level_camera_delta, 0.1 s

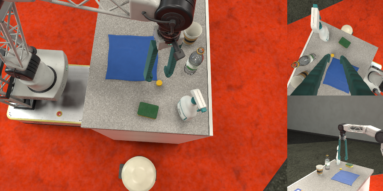R 75 796 331, -2 100 -1, -97 -2 -25, 60. Camera 962, 1 96 28, 100 -1 0

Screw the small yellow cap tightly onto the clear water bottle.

R515549507501476498500
